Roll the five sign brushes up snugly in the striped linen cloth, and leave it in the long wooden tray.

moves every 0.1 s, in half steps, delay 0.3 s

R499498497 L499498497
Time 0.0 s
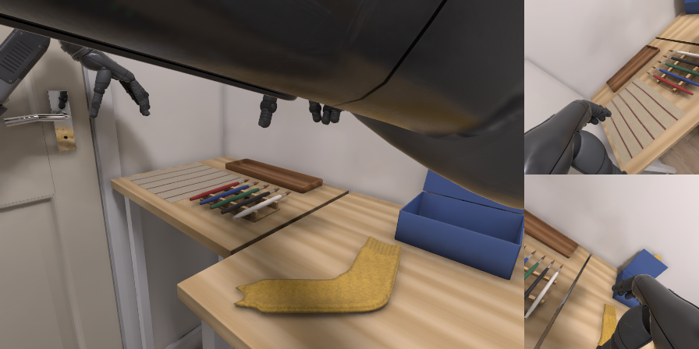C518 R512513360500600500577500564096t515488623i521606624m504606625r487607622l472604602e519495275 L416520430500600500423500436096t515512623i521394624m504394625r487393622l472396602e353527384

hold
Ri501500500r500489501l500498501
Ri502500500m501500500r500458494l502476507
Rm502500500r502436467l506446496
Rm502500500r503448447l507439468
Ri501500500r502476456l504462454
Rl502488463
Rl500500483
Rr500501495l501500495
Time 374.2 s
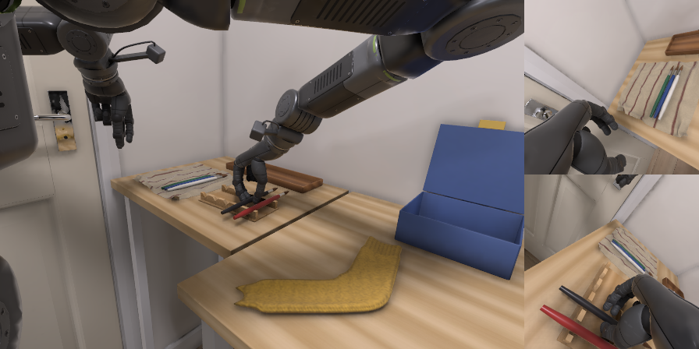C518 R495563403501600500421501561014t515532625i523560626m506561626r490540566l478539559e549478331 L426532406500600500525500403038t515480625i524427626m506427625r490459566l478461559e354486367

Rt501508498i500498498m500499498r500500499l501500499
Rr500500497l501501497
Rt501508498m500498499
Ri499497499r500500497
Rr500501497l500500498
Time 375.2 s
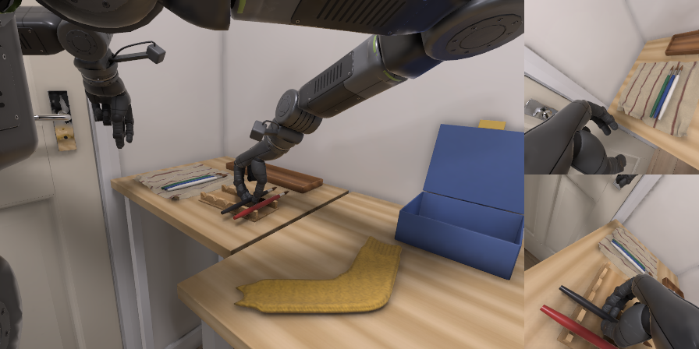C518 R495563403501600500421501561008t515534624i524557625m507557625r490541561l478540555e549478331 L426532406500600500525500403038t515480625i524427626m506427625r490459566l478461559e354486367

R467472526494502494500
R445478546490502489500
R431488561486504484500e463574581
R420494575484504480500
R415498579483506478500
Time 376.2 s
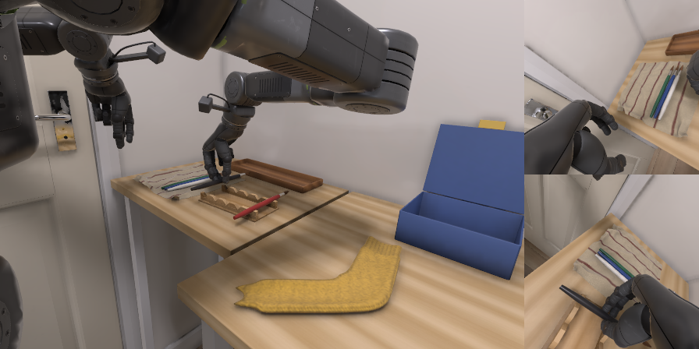C518 R475558422517597484426524563008t515534624i524557625m507557625r490541560l478540555e534498356 L426532406499600500525500403038t515480625i524427626m506427625r490459566l478461559e354486367

R425502566486504482500
R443502549491502485500
R461500532493502489500
R482500514
hold
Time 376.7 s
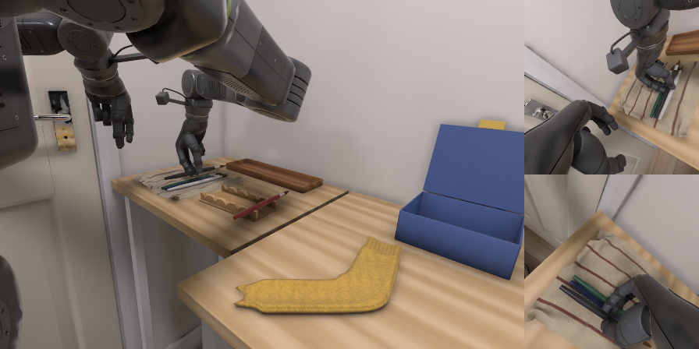C518 R455559440533589469434545560008t515534624i524557625m507557625r490541560l478540555e503503380 L426532406500600500525500403038t515480625i524427626m506427625r490459566l478461559e354486367

hold
hold
hold
R497508498
R496518500
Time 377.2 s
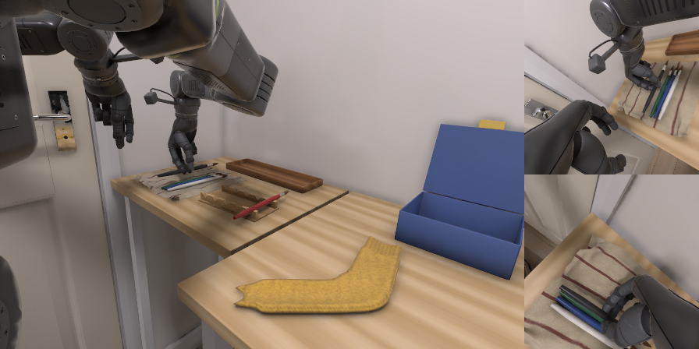C518 R451559445537586466437550559008t515534624i524557625m507557625r490541560l478540555e493502385 L426532406499600500525500403038t515480625i524427626m506427625r490459566l478461559e354486367

R496526500
R497524501t500504499i500497499
R498514499t500501500i500499500m500499500
R498504499t500499500i500501500m500501500
Rt500499500i500502500m500502500e499492502
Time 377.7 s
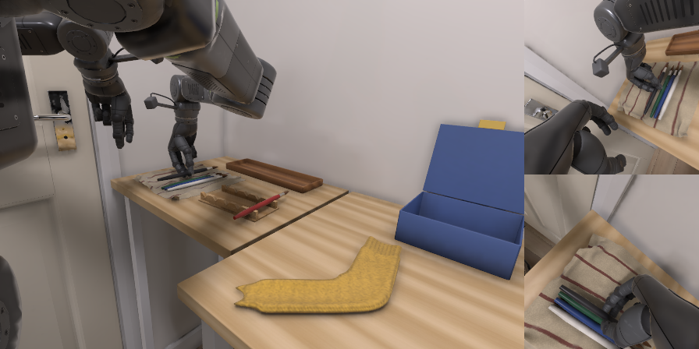C518 R450562445537586466437550559008t515534624i524557625m507557625r490541560l478540555e492503385 L426532406500600500525500403038t515480625i524427626m506427625r490459566l478461559e354486367

Rt500498500i500502500m500502500
Rt500498500i500503500m500503500
Rt500497500i500505500m500505500r500500501l500500501
R499498497t500499500m500504500r500500502l500500502
Ri500505500m500504500r500500503
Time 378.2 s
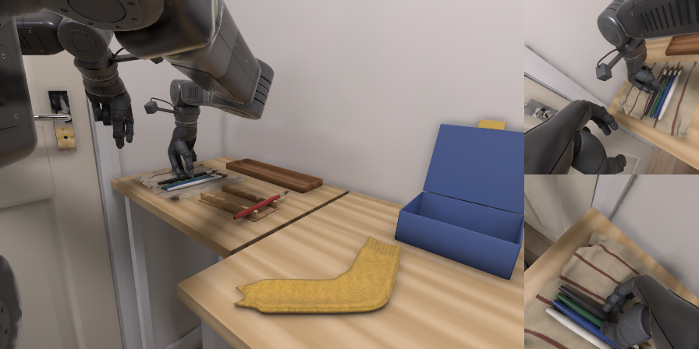C518 R450564445537586466437550559012t515532624i524558625m507559625r490541560l478540555e491503385 L426532406500600500525500403038t515480625i524427626m506427625r490459566l478461559e354486367

Rl500500502
Ri500504501m500503501r500500502
R499490497m499503501r500500502l501500502
R502478494r500500502
R513464482502498504500i500503501
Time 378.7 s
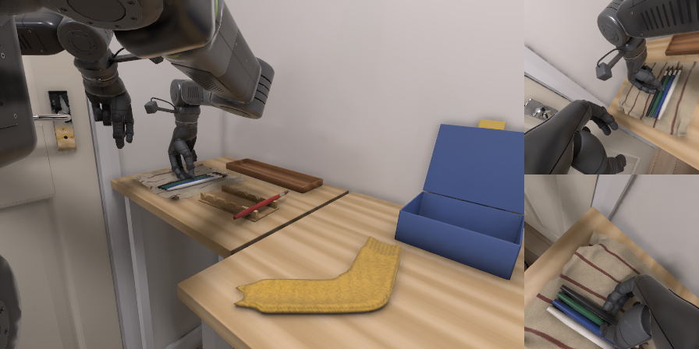C518 R450564445537586466437550559017t515530625i524562625m507562624r490541563l478540557e491503385 L426532406500600500525500403038t515480625i524427626m506427625r490459566l478461559e354486367

R532458468507498507500i500499500m500499500r500499501l500499501
R557462446511498512500
R576470428513498517500
R590480413516496520500i500499500
R595486409517494522500
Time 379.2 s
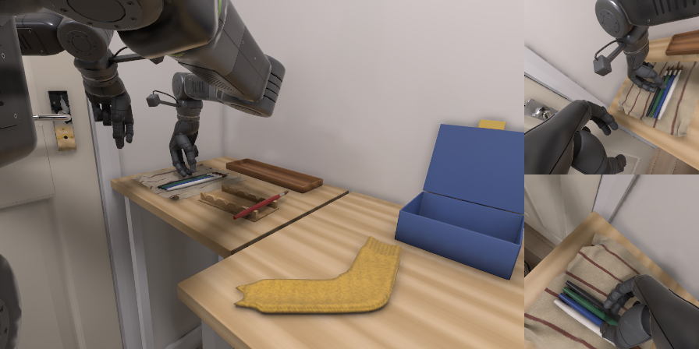C518 R453559443535588468435548559020t515530625i524565626m506565625r490541566l479540559e498502383 L426532406500600500525500403038t515480625i524427626m506427625r490459566l478461559e354486367

R595490409518494521500
R595494409515496521500
R595496409515496521500
R597496410515496521500
R594496410518496521500
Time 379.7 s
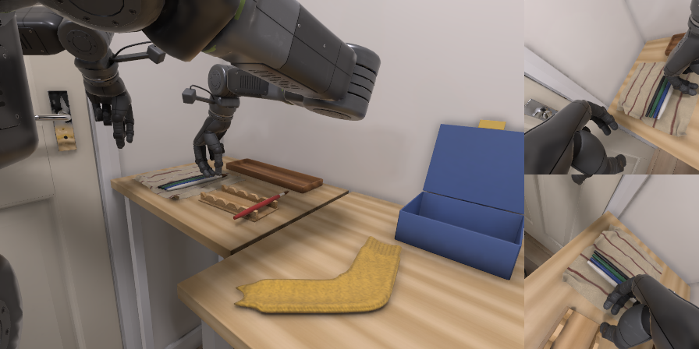C518 R473555424522596482427528562019t515530625i524564626m506564625r490540566l478539560e531499360 L426532406499600500525500403038t515480625i524427626m506427625r490459566l478461559e354486367

R587498418516496520500
R568498437512498515500
R548498457508498510500e509448449
R523498479e504480472
R507498493501500503500
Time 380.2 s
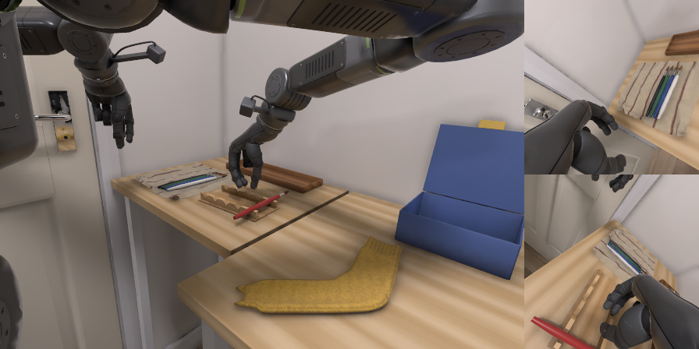C518 R495555403505600496422506562019t515530625i524564626m506564625r490540566l478539560e550477330 L426532406500600500525500403038t515480625i524427626m506427625r490459566l478461559e354486367

hold
R498498499
hold
R498508499
R498522499
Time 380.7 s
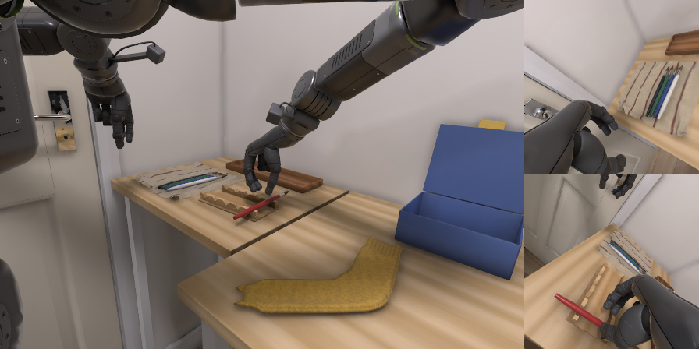C518 R502555398500600500421500562019t515530625i524564626m506564625r490540566l478539560e551469323 L426532406500600500525500403038t515480625i524427626m506427625r490459566l478461559e354486367

R499534497
R499540497
R498530499
R498516499
hold
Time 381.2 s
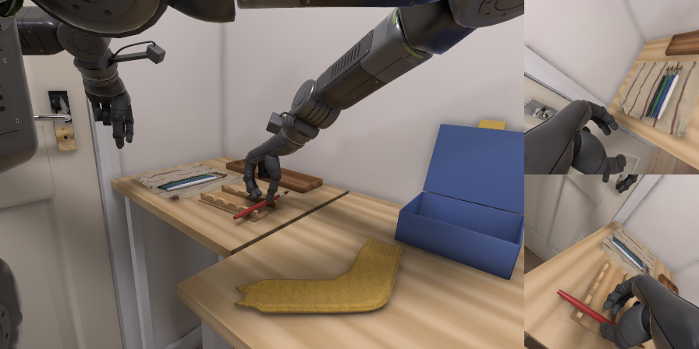C518 R502560398500600500421500562019t515530625i524564626m506564625r490540566l478539560e551471324 L426532406500600500525500403038t515480625i524427626m506427625r490459566l478461559e354486367

hold
Rt500505500i500494500m501495500
hold
Rt500505500i500493500m500495500
Rt500505500i500493500m500495500
Rt500501500i500498500m500497500
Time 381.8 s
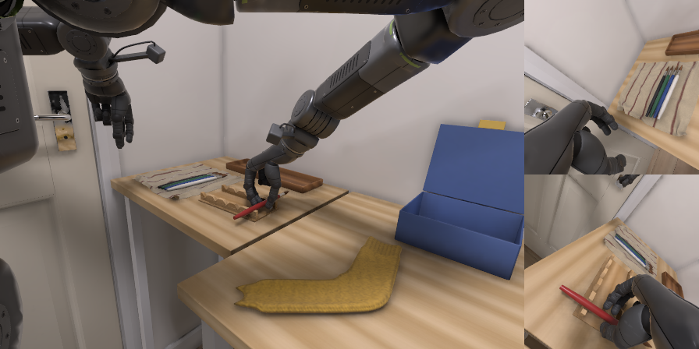C518 R502563398500600500421500562017t515531625i524563626m506563625r490540566l478539560e550473326 L426532406500600500525500403038t515480625i524427626m506427625r490459566l478461559e354486367

Rt501505498i499496498m500498499r500500499l501500499
Rt501507497r500500497l501500497
Rt501510497i499495498m499497498
Rt501508498r500500497
Rr500501497l500501498
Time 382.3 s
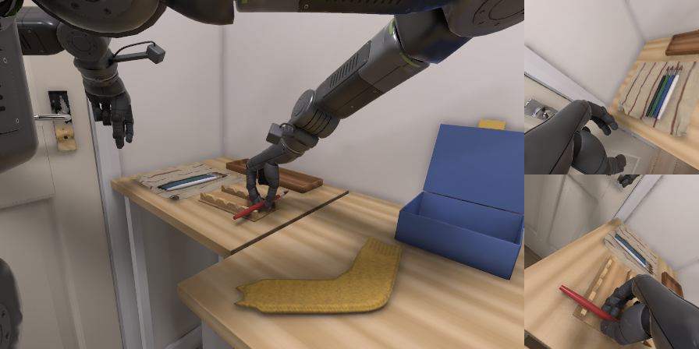C518 R502563398500600500421500562009t515534625i524557626m507558626r490540566l478539559e550473326 L426532406500600500525500403038t515480625i524427626m506427625r490459566l478461559e354486367

hold
hold
R496490500
R492480502
R482472514499500497500
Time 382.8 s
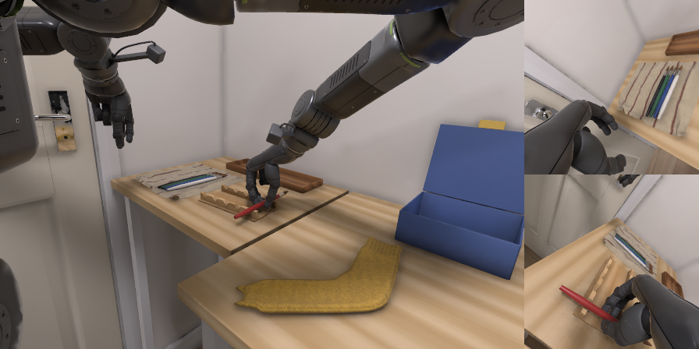C518 R502563398500600500421500562008t515534625i524557626m506558625r490541561l479540556e550473326 L426532406500600500525500403038t515480625i524427626m506427625r490459566l478461559e354486367

R466472528494500494500
R444478548490502489500
R432488563488504485500
R420494575487504483500e463590593
R415498579486504482500
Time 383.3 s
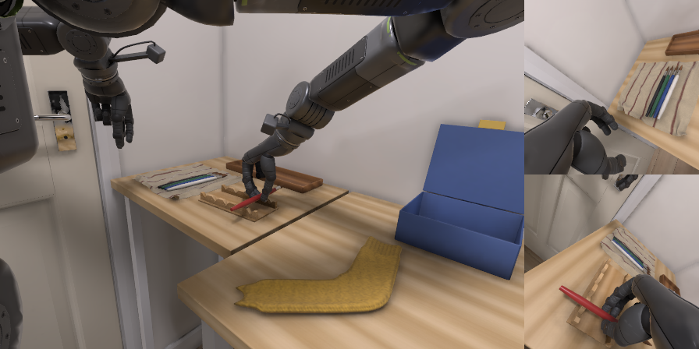C518 R499559400502600499421502561008t515534625i524557626m506558625r490541561l479540555e550474327 L426532405500600500525500403038t515480625i524427626m506427625r490459566l478461559e354486367

R411498581486504482500
R410502578486504482500
R410502578486504482500
R412502577486504482500
R412502577486504482500
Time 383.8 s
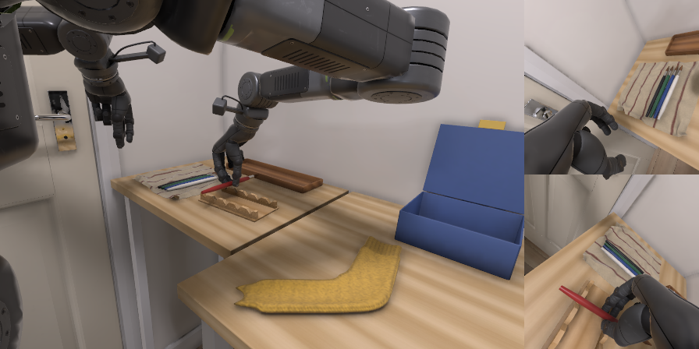C518 R481558417515598486425520563008t515534625i524557626m506558625r490541561l479540555e540494349 L426532406499600500525500403038t515480625i524427626m506427625r490459566l478461559e354486367

R414500576486504482500
R416500573487502483500
R425500566489502484500
R442500551491502487500
R461500532496502491500
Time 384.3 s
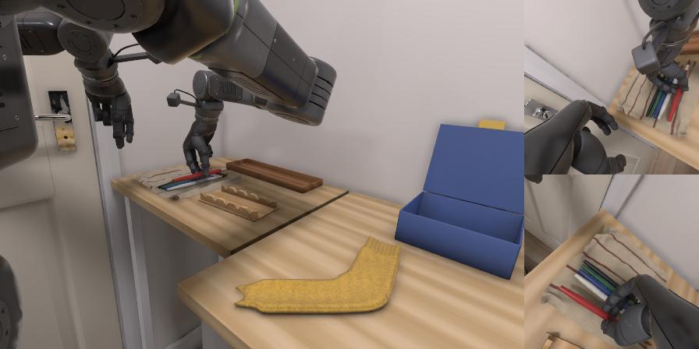C518 R461559436529592473431540561008t515534625i524557626m506558625r490541561l479540555e512504375 L426532406500600500525500403038t515480625i524427626m506427625r490459566l478461559e354486367

R482500514499500494500
hold
hold
R499498497502500501500
R498498499
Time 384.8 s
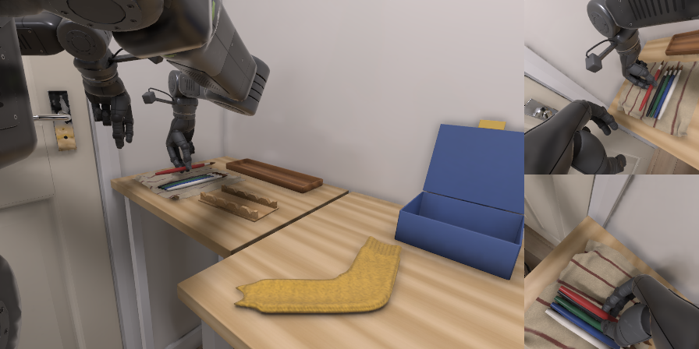C518 R448559447537586466437550559008t515534625i524557626m506558625r490541561l479540555e488501386 L426532406500600500525500403038t515480625i524427626m506427625r490459566l478461559e354486367

R498504499
R497512501
R496522500
R496526500
R497520498t500504499i499497499m500498499l500500499
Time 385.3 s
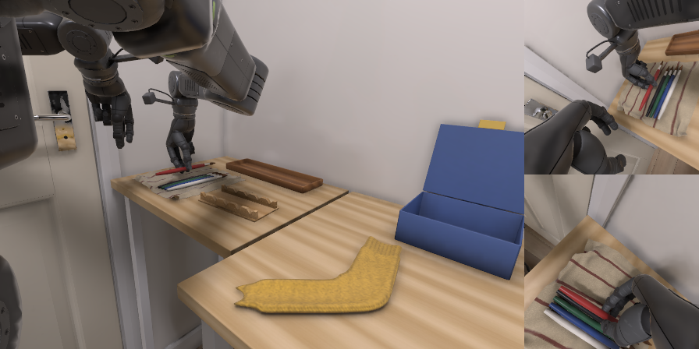C518 R448559448537587466437550559008t515534625i524557626m506558625r490541561l479540555e488501386 L426532406500600500525500403038t515480625i524427626m506427625r490459566l478461559e354486367

R498510499t500499500i500499500m500499500l500500501
Ri500501500m500501500l500500501
Rt500499500i500502500m500502500l500500501
Rt500499500i500504500m500503500
Rt500498500i500504500m500504500l500500499
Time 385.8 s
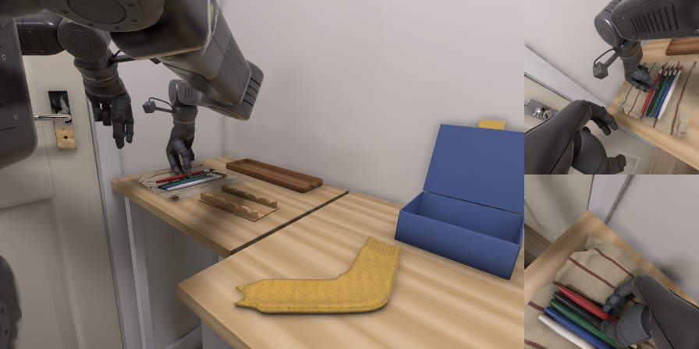C518 R448565448537587466437550559009t514534625i524556626m506558625r490541561l478540555e486503386 L426532406500600500525500403038t515480625i524427626m506427625r490459566l478461559e354486367

Rt501496499i500506500m500506500
Rt501498500i500509501r500500501l501500501
Ri500508501m500506501r500500502
Ri500508501
R498494499i501507501r500500502l500500501
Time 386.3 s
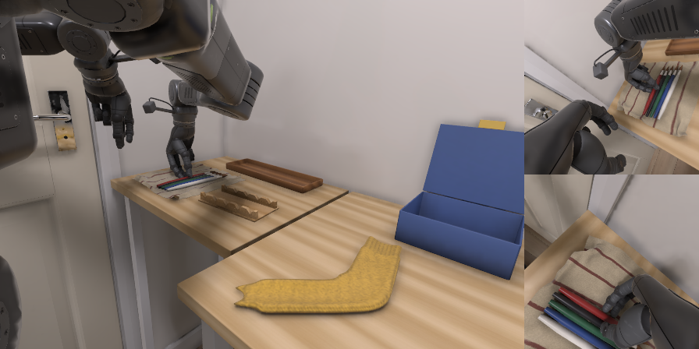C518 R448565448537587466437550559014t514530625i524559625m506560624r490541561l478540555e486503386 L426532406500600500525500403038t515480625i524427626m506427625r490459566l478461559e354486367

R498486499t500501500i501507501m501504502r500500502l500500502
R501474498502504501500t500500499i501506501m501504502r500500502e513484501 L501500498501502498500
R511460497506512502500m501500500r500500502 L503502499501506498500
R526454500511524505500t500497500i500499500m500500499l500499501 L510508499500514500500
R545462500519538507500r500500501 L517516499500522500500
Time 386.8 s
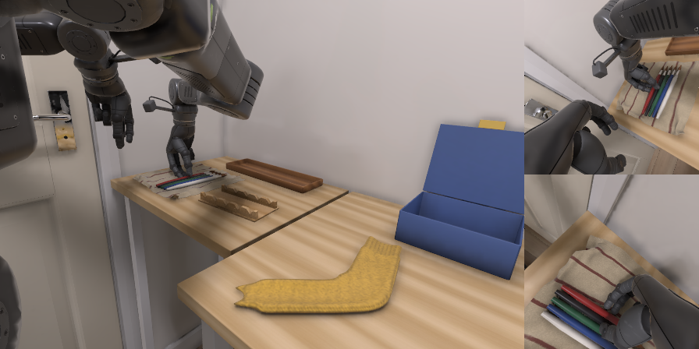C518 R448564448537587466437550559022t515530625i524566625m506566625r490541563l478540557e486503386 L426532406500600500525500403038t515480625i524427626m506427625r490459566l478461559e354486367

R559472504526552512500t500496501i500500499m499503500 L525522502500528500500
R569480503528560513500t500497500i500501500 L526526504501532498500
R569480503529562514500t500495500i500504500m500504500 L527528505501536498500
R569482503530564512500 L526530504501536498500
R566484501530564509500t500496500i500504500m500504500 L527528505501536498500e501510498
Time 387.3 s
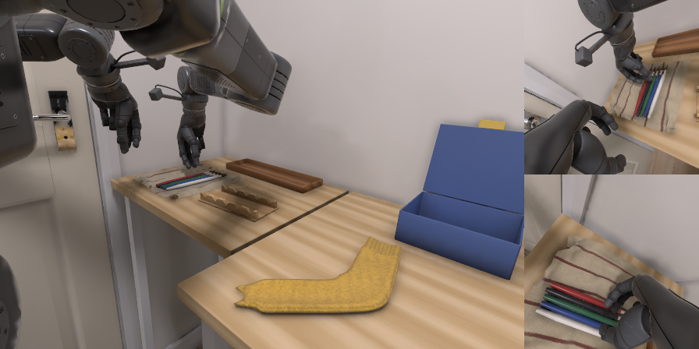C518 R455556449525592470451539578026t515527625i524568626m506567625r490541565l478539559e501501382 L429535406500600500512500401038t515480625i524427626m506427625r490459566l478461559e354488367

R560488498527564505500 L531528508500536496500e503510499
R550494496522560499500t500498500 L535530512500536493500
R539504491514560492500 L537534516497536489500
R531510489509560486500 L542536519497536486500
R523512486505560484500e477508514 L543536522498534485500
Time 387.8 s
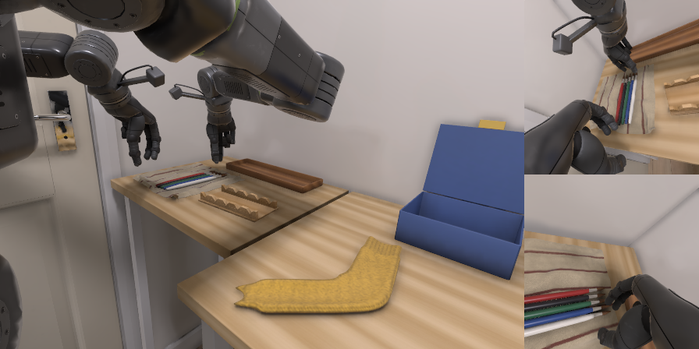C518 R471552451504599486497514599036t515522625i524573626m506573626r490541565l478539559e519502371 L437543408501600500482500402038t515480625i524427626m506427625r490459566l478461559e354490366

R521514485503558483500e471508520 L543536522498534485500
R520512487503556483500 L541534521497534486500
R517512487502546485500 L537528516497528486500
R513506491500534488500 L528518513497520489500
R507504493500522493500 L515510507500512493500
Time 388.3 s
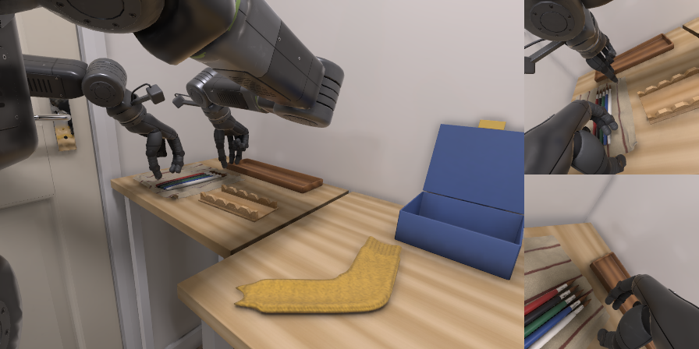C518 R479555449508599492546503589038t515521625i524573626m506573626r490541565l478539559e517504371 L447552413510599496454501411038t515480625i524427626m506427625r490459566l478461559e357497365

L505504503
hold
hold
hold
hold
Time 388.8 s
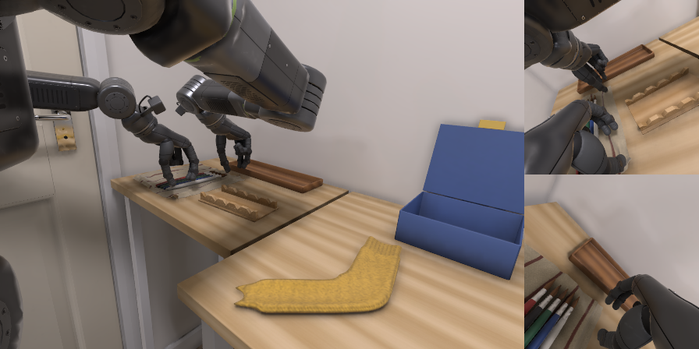C518 R483557447514599490568498573038t515521625i524573626m506573626r490541565l478539559e512506374 L454557417516598492441503420038t515480625i524427626m506427625r490459566l478461559e361501364

R498504499 L497504498500502500500
R498512499 L497512498
R497522501 L496522500500504500500
R496526502 L496528502500506500500
R497526501 L496528502
R497522498 L497524498
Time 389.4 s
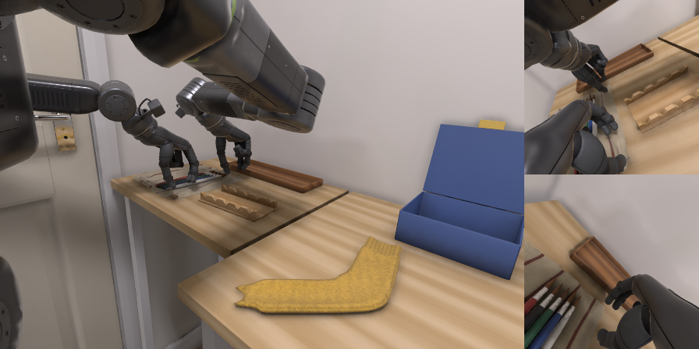C518 R483559447514598490568498574038t515521625i524573626m506573626r490541565l478539559e512507374 L454559417516598492440503420038t515480625i524427626m506427625r490459566l478461559e362502364

R497518498 L497518498
R498514499 L497514498
R498510499 L498510499
R499508497 L499508497e507498500
L499510497
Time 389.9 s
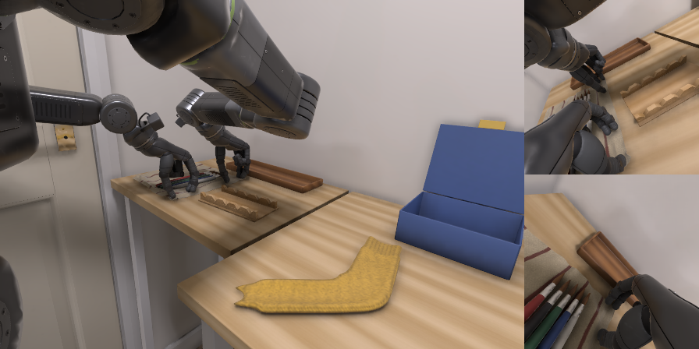C518 R482565448514598490568498574038t515521625i524573626m506573626r490541565l478539559e510509374 L453565417515598491438503422038t515480625i524427626m506427625r490459566l478461559e363505363

R499508497
Rt501500500 Lt501499500
hold
Rt502499500
Rt501505500i500495500m500494500 L498508499t500495500i500505500m500505500
R496508495 L500508500
R495508492m500494500 L501508503i500506500
R494508491t501505500i500494500m500494500 L502508504t500495500i500506500m500505500
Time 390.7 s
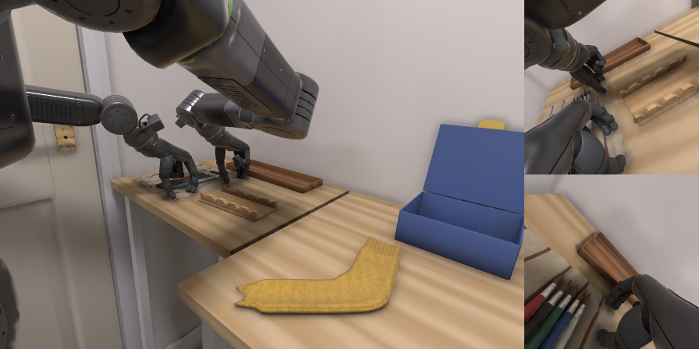C518 R482565448514599491568498573038t514521624i524573625m506573626r490541565l478539559e510510374 L453565417515598491438503422038t515480624i524427626m506427625r490459566l478461559e364505363

R494508491t501505500i500494500m500494500 L502508504500500500500t500495500i500506500m500505500
R494508491t501505500i500493500m500494500 L502508504t500495500i500506500
R492508490t500505500i500492499m500494500 L501508503t500494500i500506500m500504501
R493510489t500505500i500491499m500494500 L501508503t500494500i500506500m500504501
R493510489t500504500i500491499m500494500 L501508503t500493499i500506499m500504500
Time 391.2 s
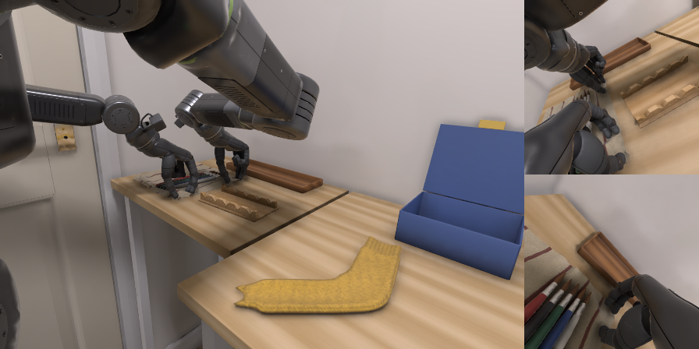C518 R482565447514599491568497573026t515526624i524571626m506564626r490541565l478539559e510510374 L454565418515598491438503422027t515477625i524436626m506434625r490459566l478461559e365505363

R493510489t500505500m500494500 L501508503t499494499i500506499m500505500
R492510490t500505500i500493500m500494500 L501508503t499494500i500506500m500505500
R492510490t500505500i499492499m500494499 L501508503
R490510489t500505500i499492499m500494499 L501508503t500496500i500505500m500504501
R491512487t500505500i499490499 L501508503t500494500i500506499m500504501
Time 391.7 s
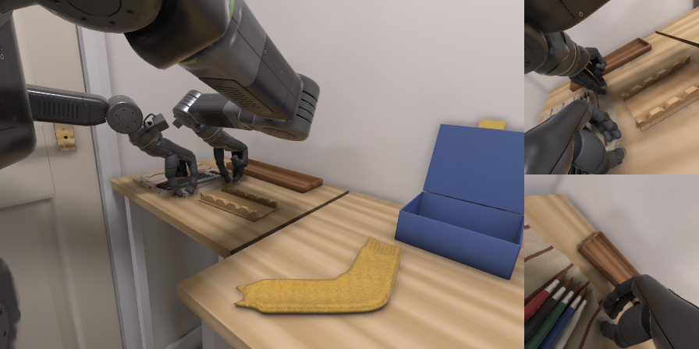C518 R481565446514599492568496573012t515533625i524564626m506555626r490541565l478539559e510510373 L455565419515598491438503422012t516470624i524445625m506440625r490459566l478461559e367505363

R493510489t500505500m500497500 L501508503t500494500m500504501
R493510489t500507499i500492499 L499508502t499494500m500504501
R491512487t500508499i500490498 L499510502t499493500m500504501
Rt500508499i500491498 L498510499t499492499m500505500
R494506494t500505498i499496499m500496498 L497506498t500493498i499501499m500501499
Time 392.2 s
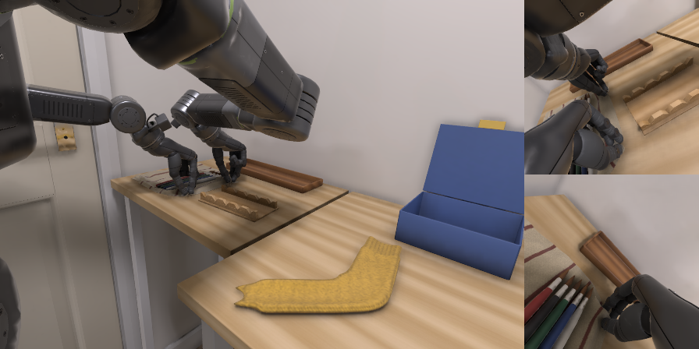C518 R480565446514599492568496573001t515538625i524558627m506550626r490541565l478539559e510510373 L456565421515598492438503422000t516463625i524452625m506448625r490459566l478461559e369505363

R495500497t500510496i498495498m499492496 L495500497t500488496i498504499m499503498r500500499l501500499
R494490498t501516494i497492497m499490495r500500497l501501497 L493490500t501483494i498506498m499506497r500500497l501500497
R493478500t501519493i497491496m499489494 L491478504t502481493i498506498m499508497
R489468503r500500497 L490470505r500500497
R488468504t501515495i498494498m498492496r500500497l501501498 L488468504t501487496i498504499m500506497r500500497l501500498
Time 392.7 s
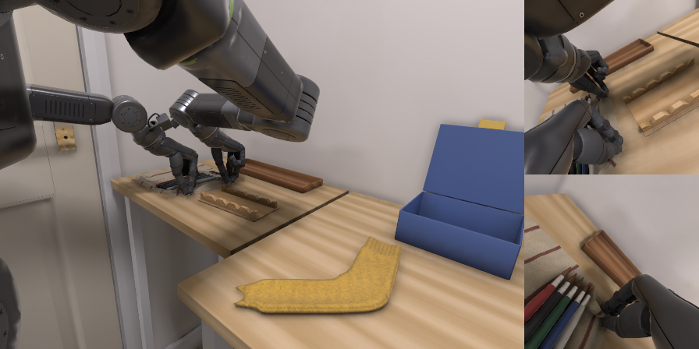C518 R479565445514599491568497573000t515539626i524552626m507550627r490541565l478539559e510511373 L456565421515598491438503422000t515461625i523454624m506450625r490459566l478461559e369505363

R490476505498500499500t500511497i499496499m497493497l500500498e491488511 L491476504t501494498i498503499m500501499l500499498
R495486504r500500497l500500498e495488508 L494486501t501492497i498504498m500502498r500500497l500500498
Rl500500498 Lt501490496i498505498m500503498r500500497l500500498
Rr500501498 Lt501488496m500504498l500499498
Rl500501499 Lt501492498i498501500m500502499r499499499l500499499
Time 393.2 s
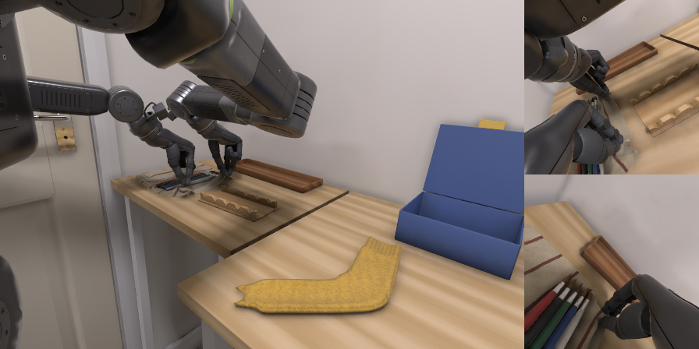C518 R477560446514598490568498574000t516539626i524551626m507550627r490541561l479540555e508509375 L454560423515598491438503422000t515458625i524453625m506452625r490460561l479460555e367502364

Lt500497499i498499500m499500500r499499501l500500501
Rr499501499 Lt500499499i499499500m500499500r500500504l500501503
Lr500500505l500501504
Lt501497499l501501504
Lr500500502
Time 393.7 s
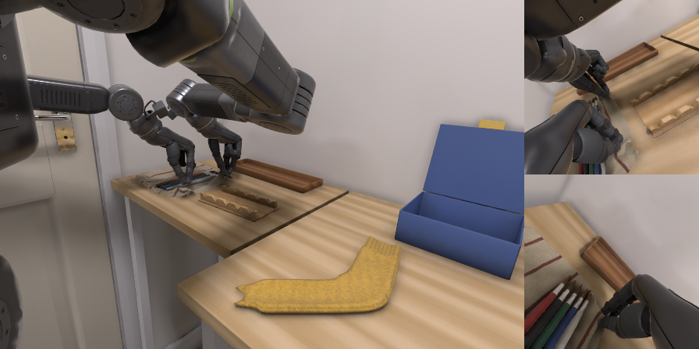C518 R477560446514598489568498574000t515539626i524551626m506549627r490541558l478541553e508508376 L454560423515598491438503422000t515458625i524451625m506451625r490459559l479459553e367502364

Lm499500500l500500501
Li501498500
Lt500497499
hold
Li501497501l501500500
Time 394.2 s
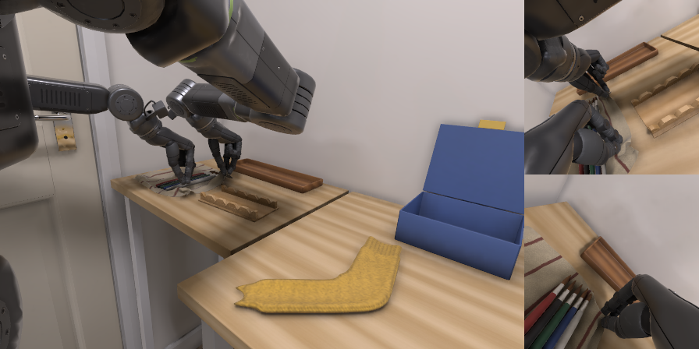C518 R477560446514598489568498574000t515539626i524551626m506549627r490542558l478541553e508508376 L454560423515598491438503422000t514459625i523452625m506450625r490459564l479461558e367502364

hold
Lm501501500
Li500498500
Lt500497499
Lt500498499
hold
Lt500497499
Li501498500
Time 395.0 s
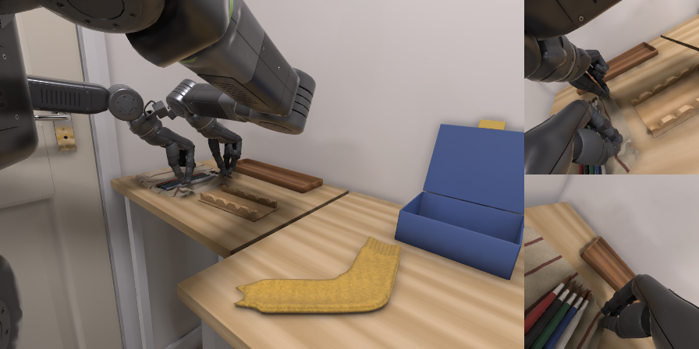C518 R477560446514598489568498574000t515539626i524551626m506549627r490542558l478541553e508508376 L454560423515598491438503422000t514459624i523452625m506450625r490459564l479461558e367502364

Lr500500499l500500499
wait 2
Lt500497499i501497501
Lr500500501
Ll500500501
Li500498500
Lr500500499l501500500
Lr500500499l500500499
Li501498500
Li501498500
hold
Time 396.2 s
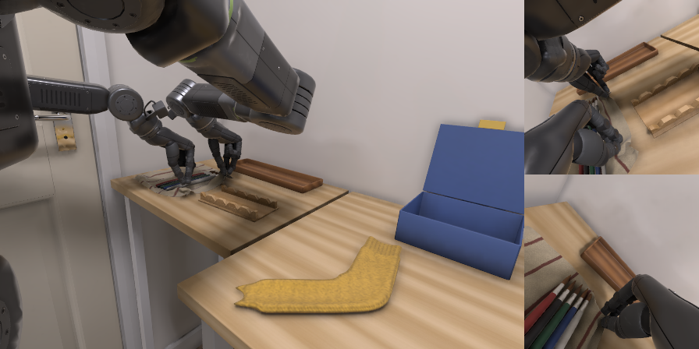C518 R477560446514598489568498574000t515539626i524551626m506549627r490542558l478541553e508508376 L454560423515598491438503422000t514459624i523452625m506450625r490460563l479461557e367502364

hold
Lm499500500
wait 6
Lm501501499
hold
hold
hold
hold
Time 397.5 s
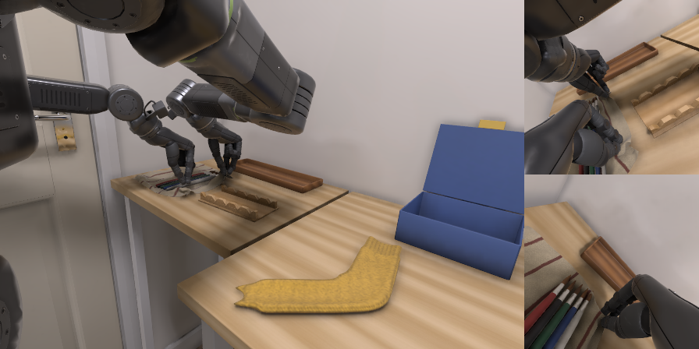C518 R477560446514598489568498574000t515539626i524551626m506549627r490542558l478541553e508508376 L454560423515598491438503422000t514459624i524452625m506450625r490460563l478461557e367502364

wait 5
Lt500497498
Li501497500
hold
Lt500496499r500499499l501499499
R497494501 L498496499500502500500t500496499r500499498
R495492504 L497494505
R493486512 L494490513499506502500i501498500l500500499
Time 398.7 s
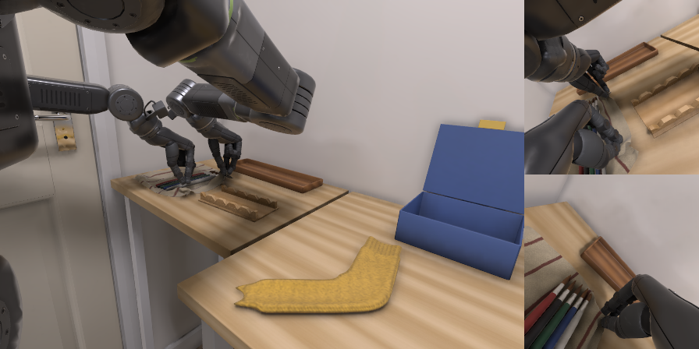C518 R477560446514598489568498574000t515539626i524551626m506549627r490542558l478541553e508508376 L454560423515598491438503422000t514460623i524452625m506451625r490460563l478461557e367502364

R488484519499500502500 L491486518497508501500
R485480524 L489484521497508501500m499501500
R484478525499500502500 L485484524499508502500
R480478528 L484484525499506502500
R478480527 L481484523
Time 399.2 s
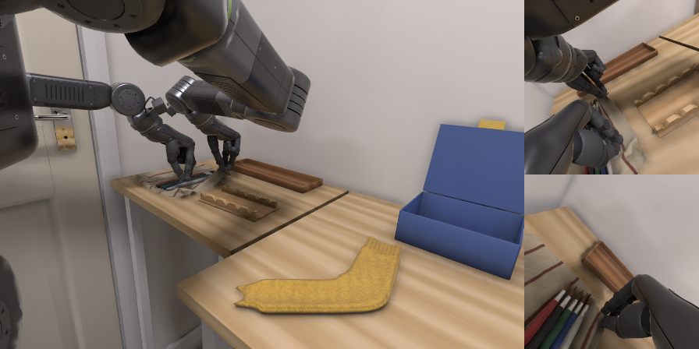C518 R476558449514598488568499574000t515539626i524551626m506549627r490542558l478541553e506507377 L453558426514598489434501425000t514459624i524453625m506451625r490459561l479460555e369501364

R474484526 L479486522
R473486523 L477488521
R472492522 L476494520
R474498522 L476500520
R476506520 L478504517
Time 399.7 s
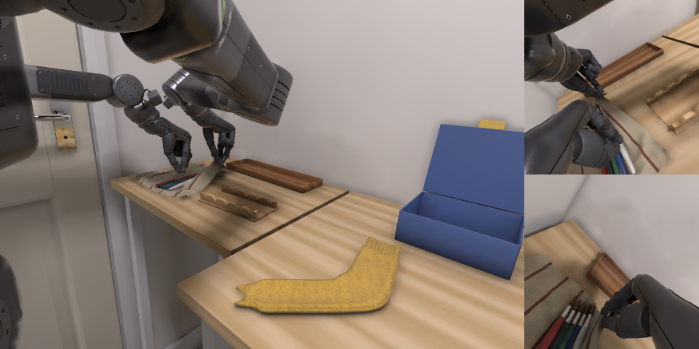C518 R471554456513598488568500574000t515539626i524551626m506549627r490542558l478541553e499505381 L449555432513598488432500427000t514459624i524453625m505451625r490459561l479460555e372499364

R477508518 L479508515
R477512518 L479512515
R479516515 L480516513
R483520513 L484516511m501501499
R485520509 L486516508
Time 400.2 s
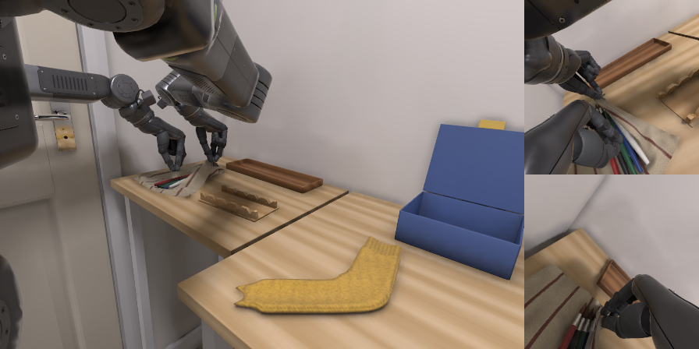C518 R465555462513598488568500574000t515539626i524551626m506549627r490542558l478541553e490504385 L444556437513598488432500427000t514459624i524453625m505451625r490459561l479460555e374499364

R489516507 L490512505
R491512504 L492510502m500501500
R493506503
L496500495
hold
